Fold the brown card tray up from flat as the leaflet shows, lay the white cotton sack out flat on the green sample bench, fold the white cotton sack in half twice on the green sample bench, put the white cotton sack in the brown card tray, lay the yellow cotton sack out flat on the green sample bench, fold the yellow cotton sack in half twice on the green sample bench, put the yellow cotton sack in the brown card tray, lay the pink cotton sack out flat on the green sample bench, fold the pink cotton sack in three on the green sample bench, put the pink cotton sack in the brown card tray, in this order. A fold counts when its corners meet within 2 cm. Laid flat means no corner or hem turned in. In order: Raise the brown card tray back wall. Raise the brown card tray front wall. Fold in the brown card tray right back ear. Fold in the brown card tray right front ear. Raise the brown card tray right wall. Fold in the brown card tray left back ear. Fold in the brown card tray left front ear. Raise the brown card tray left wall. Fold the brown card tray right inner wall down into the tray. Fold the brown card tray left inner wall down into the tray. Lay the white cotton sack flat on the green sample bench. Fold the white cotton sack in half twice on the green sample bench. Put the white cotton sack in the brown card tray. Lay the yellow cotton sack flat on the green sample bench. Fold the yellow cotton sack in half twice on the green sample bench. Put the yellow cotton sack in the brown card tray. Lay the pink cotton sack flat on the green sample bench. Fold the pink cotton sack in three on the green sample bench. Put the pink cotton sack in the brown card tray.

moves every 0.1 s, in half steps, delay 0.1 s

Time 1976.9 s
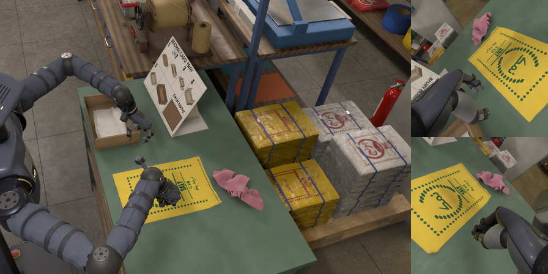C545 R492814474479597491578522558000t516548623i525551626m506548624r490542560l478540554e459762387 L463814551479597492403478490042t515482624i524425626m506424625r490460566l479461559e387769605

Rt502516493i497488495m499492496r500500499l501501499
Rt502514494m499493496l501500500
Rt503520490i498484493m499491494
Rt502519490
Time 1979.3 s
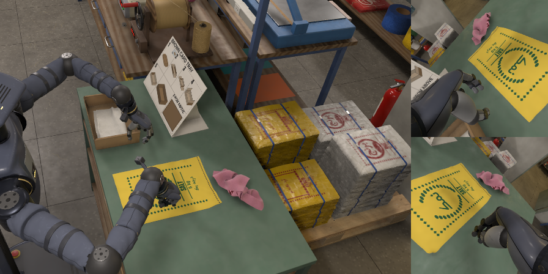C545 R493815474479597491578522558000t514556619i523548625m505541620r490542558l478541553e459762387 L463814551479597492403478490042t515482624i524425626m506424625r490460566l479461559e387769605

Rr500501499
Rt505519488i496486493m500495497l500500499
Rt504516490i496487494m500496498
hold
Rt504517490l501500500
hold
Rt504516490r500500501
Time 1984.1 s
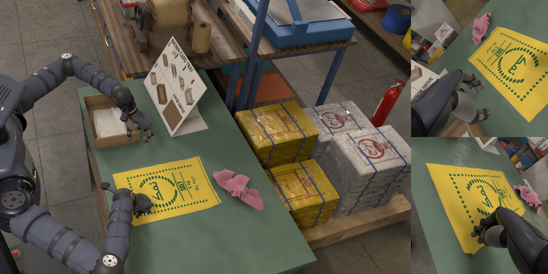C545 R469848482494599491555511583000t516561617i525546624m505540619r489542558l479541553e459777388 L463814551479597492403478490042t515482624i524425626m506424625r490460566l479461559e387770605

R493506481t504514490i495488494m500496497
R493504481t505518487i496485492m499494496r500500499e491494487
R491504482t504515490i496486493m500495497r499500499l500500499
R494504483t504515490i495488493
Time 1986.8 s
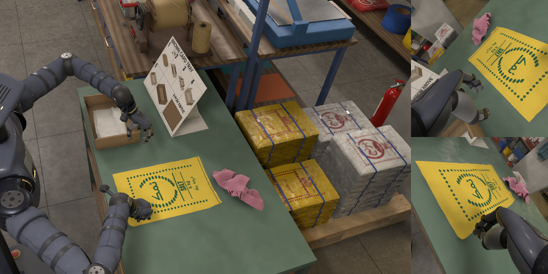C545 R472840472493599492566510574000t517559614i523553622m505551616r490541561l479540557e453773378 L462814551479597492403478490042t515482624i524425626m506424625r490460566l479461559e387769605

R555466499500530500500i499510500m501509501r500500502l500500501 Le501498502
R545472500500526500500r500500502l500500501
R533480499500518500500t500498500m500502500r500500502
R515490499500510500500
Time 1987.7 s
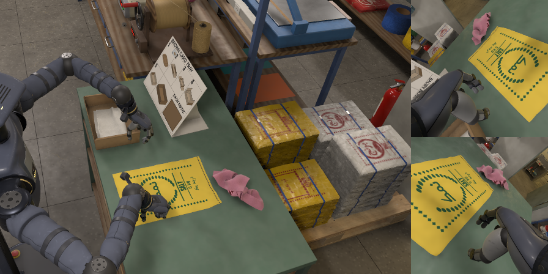C545 R485831472491599495583510554056t515511625i523583626m506582625r490540566l479539560e456768382 L463814551479597492403478490042t515482624i524425626m506424625r490460566l479461559e387769605

R527514527502504495500 L528534493504492491500
R545522544504508494500 L545556491507488487500
R559526558504508491500 L559572488510484484500
R563528562504508491500 L565578487511482481500e545536466
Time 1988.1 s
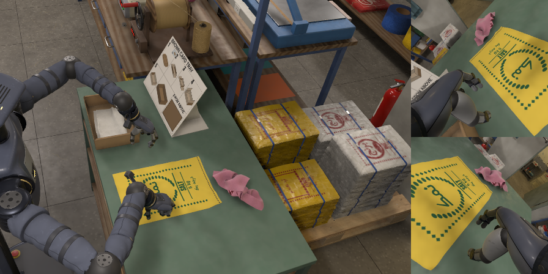C545 R489833476493600496585508553056t515511625i523583626m506582625r490540566l479539560e460770387 L467819550484598493403483486055t515488624i524419626m506418625r490460566l479461559e391772603

R562528560506510490500 L563578486508482480500e541538466
R551530552504508491500 L554574486507484483500
R539532541503506492500 L539568489507488487500
R523534522504504494500 L524554494504494491500
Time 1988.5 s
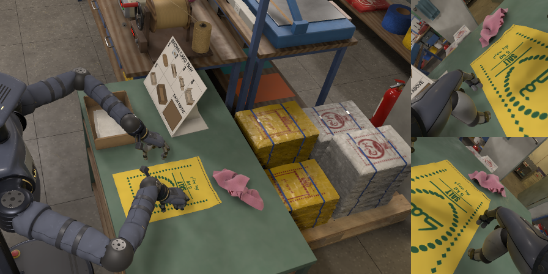C545 R504841490500600499589501547056t515511625i523583626m506582625r490540566l479539560e466775401 L482838547498600499404498471056t515488624i524418626m506418625r490460566l479461559e400781596

R508540507 L508546498
R500532500 L500534500
R497522499 L497524499
R499512498
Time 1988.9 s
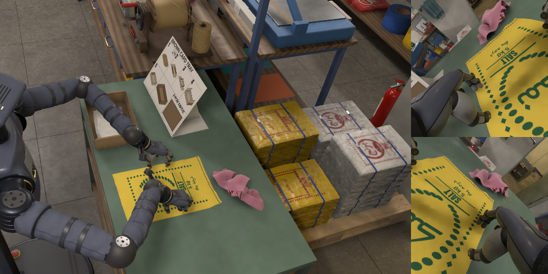C545 R507848493502600501589498545056t515511625i523583626m506582625r490540566l479539560e466780405 L485848547502600501405502469056t515488624i524418626m506418625r490460566l479461559e401787592

hold
R500500500 L500500500
hold
hold
hold
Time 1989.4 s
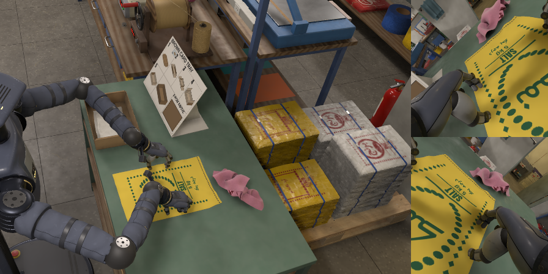C545 R507850493502600501589498545056t515511625i523583626m506582625r490540566l479539560e466781405 L485850547502600501405502469056t515488624i524418626m506418625r490460566l479461559e401788592

hold
L501498502
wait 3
L500502500
R500504500498500501500 L500506500
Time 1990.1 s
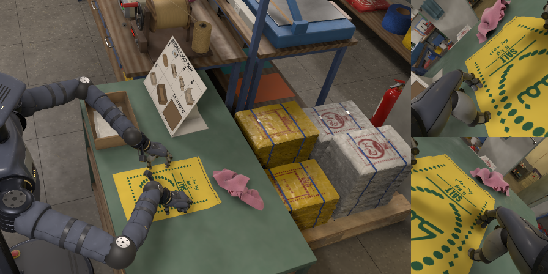C545 R507850493502600501589498545056t515511625i523583626m506582625r490540566l479539560e466781405 L486850547502600501405502469056t515488624i524418626m506418625r490460566l479461559e401788592

R500508500 L499510498
R500510500 L500510500
R500510500 L498510501
L498512501
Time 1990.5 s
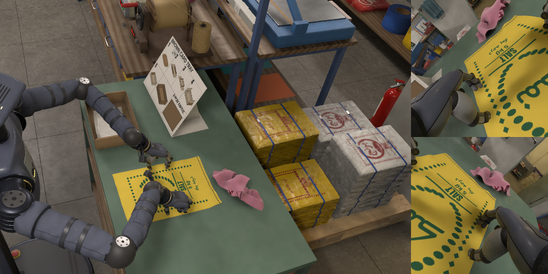C545 R507851493502600500589498545056t515511624i523583626m506582625r490540566l479539560e466781406 L485851547502600501405502469056t514488624i524418626m506418625r490460566l479461559e401789592

R502510499
L501512502
R502510499500500500500 Lt501502500
hold
Lt502501501
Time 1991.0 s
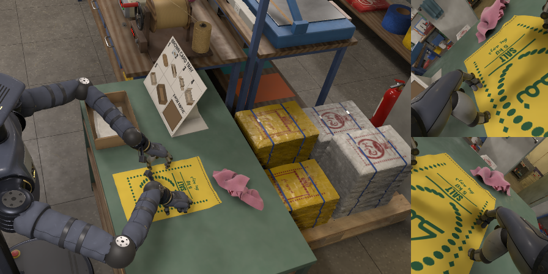C545 R507851493501600500589499545056t515511624i523583626m506582625r490540566l479539560e466781406 L485851547502600501405502469055t514488624i524418626m506418625r490460566l479461559e401789592

Rt500505500i500495500m500495500 Lt501495501i500505500m500505500
hold
R500512500i500495500m500495500 Li500505500m500505500
Rt500505500i500495500m500495500 Li500506500m500505500
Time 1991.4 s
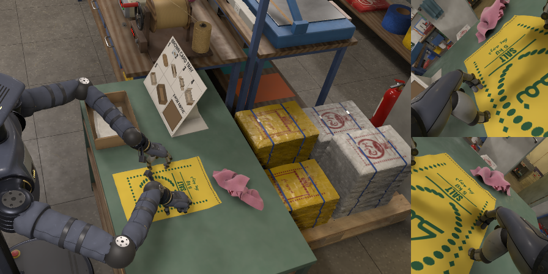C545 R507851493501600500589499545051t515512624i523578626m506578625r490540566l479539560e466781406 L485851547501600501405502469050t514487625i524422626m506422625r490460566l479461559e401789592

R502512499i500495500m500495500 Lt501496500i500506500m500505500
Rt501505500i500494500m500495500 Lt501500500i500506500m500505500
Rt501505500i500494500m500495500 Li500506500m500505500
R502510499t501505500i500494500m500495500 Li500506500m500505500
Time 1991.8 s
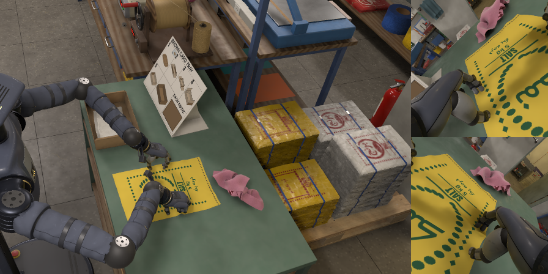C545 R507851493501600500589499545043t514514624i523572626m506572625r490540566l479539560e466781406 L485851547501600501405502469043t514487625i524429626m506428625r490460566l479461559e401789592

Rt501505500i500494500m500495500 Li500506500m500505500
R502512499t501505500i500494500m500495500 Li500506500m500505500
Rt500506500i500494500m500495500 Li500506500m500505500
Ri500494500m500495500 L499510503i500507500m500505500
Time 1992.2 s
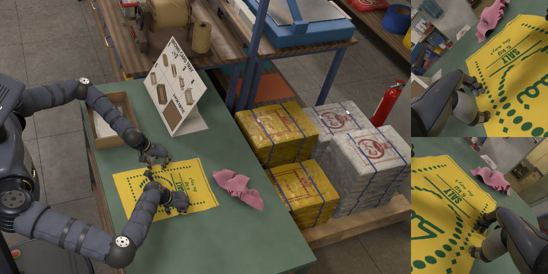C545 R507851493501600500589499545033t515517624i523565626m506566625r490540566l479539560e466781406 L485851547502600501405502469037t514487625i524437626m506434625r490460566l479461559e401789592

Rt500506500i500494500m500495500 Li500507500m500505500
R502512499t501506500i500494500m500495500 L501512502i500507499m500505500
Rt501506500i500493500m500495500 Li500507499m500505500
Rt501506500i500493499m500495500 Li500506500m500505500
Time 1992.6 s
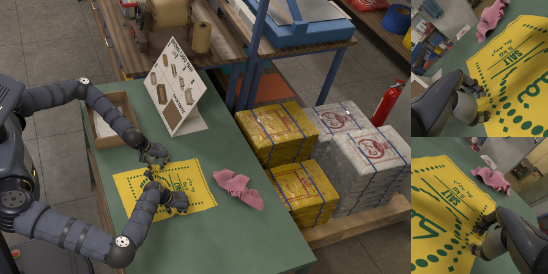C545 R507851493501600500589499545022t515522624i524558626m506559625r490540566l479539560e466781406 L485851547502600501405502469029t514487625i524445626m506440625r490460566l479461559e401789592

Rt500506500i500493499m500495500 Li500505500m500505500
Rt500506500i500494499m500495500 Li500506499m500505500
Rt500506500i500495499m500495500 Lm500505500
Rt501507500i500496499m500495500 Lm500505500
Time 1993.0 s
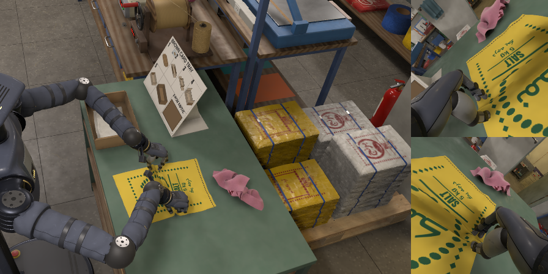C545 R507851493502600500589499545010t514527625i524550625m506553625r490540566l479539560e466781406 L485851547502600501405502469023t514487625i524452625m506447625r490460566l479461559e401789592

Rt501507500m500495500 Lm500505500
Rt501505499i499499500m500499499 Lt501495500
Rt501510498i498496499m500497498r500500499l500500499 Lt501488499i499502499m500501498
Rt501515496i498493498m500494497r500500497l500500497 Lt501482498i498504498m500503497r500500498l500500498
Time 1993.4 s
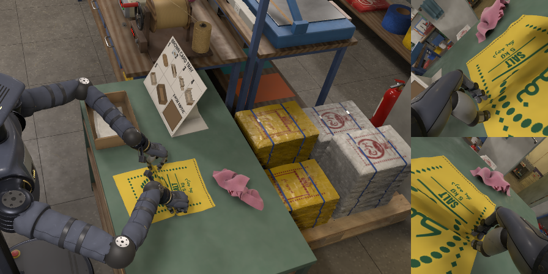C545 R507851493502600500589498545005t515530625i524549625m506550625r490540566l479539559e466781406 L485851547502600501405502469018t514486624i524454624m506452625r490460566l479461559e401789592

Rt502522493i497490496m499491496l501500497 Lt502477496i497507497m500506496r500500497
R501510497t503524491i496489495m499489494r500500497 L501508502t502477495i497508497m499508496r500500497l501500497
R501506497t503525491m498489494r500500497l501501498 L501504502t502482495m499507497r500500497
R501498497l501500498 L502494504t502483495m499508497r500500497l501499498
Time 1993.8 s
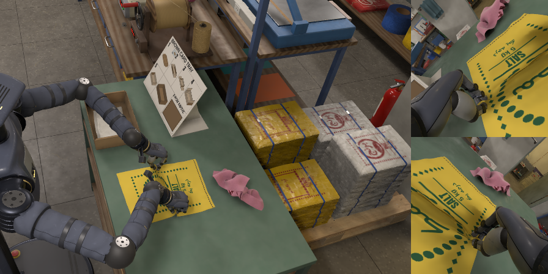C545 R507851493502600500589498545000t514532624i523547625m503548625r490540562l479539556e466781406 L485851546502600501405502469000t515469623i523457623m505456622r490460563l479461557e401789592

R502476499i497488495r500500497l500500498 L502472504r500500497l500500498
R502452499t503525491l500500498 L501448502t502482495r500500497l500500498
R499446498m497489494r500501497l500500498 L497446499t502481494l500500498
R497458499t502527490m497488494l500501498 L497460499r500499497l500499498
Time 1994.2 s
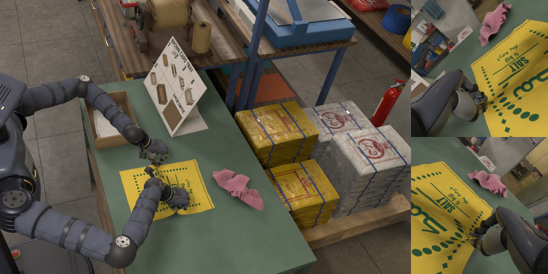C545 R508844493502600500589499545000t516532625i524546624m508548625r490540559l479540554e466779405 L486844547502600501405502469000t515469623i523457623m506457623r490460560l479460554e401786593

R500478500i495490496r500501498l500501498 L500478500t502481494l500499498
Rr500501498 Ll500499498
Rl500501499 Lr500499499
Rr499501499 Ll500499499
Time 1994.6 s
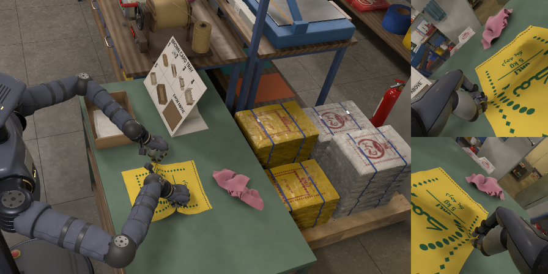C545 R507840493502600500589499545000t514532625i522548625m505547625r490541557l478541552e466776404 L485840547502600501405502469000t515469623i523457623m506457623r490459557l478459552e401784594

Ri498488494r499502499 Lr500499499
Lr499499499
Lr499498499
Ri495489495 L500500500
